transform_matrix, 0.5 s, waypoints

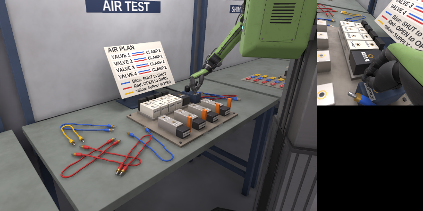R 298 -426 939, -1 32 -95, 94 31 10, 0, tips 17 52 121, 25 54 126, 6 48 124, -10 40 66. Base. Camera 217 802 1361, 22 -89 -39, -97 -25 0
matrix: -0.330 0.944 -0.005 0.298 0.892 0.314 0.324 -0.426 0.307 0.102 -0.946 0.939; gripper: 0.000; thumb: 0.017 0.052 0.121; index: 0.025 0.054 0.126; middle: 0.006 0.048 0.124; ring: -0.010 0.040 0.066
base: 0.000 0.000 0.000

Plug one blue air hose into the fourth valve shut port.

matrix: -0.331 0.944 -0.007 0.298 0.892 0.315 0.325 -0.425 0.309 0.102 -0.946 0.986; thumb: 0.020 0.077 0.104; index: 0.018 0.031 0.116; middle: 0.004 0.033 0.114; ring: -0.010 0.040 0.061
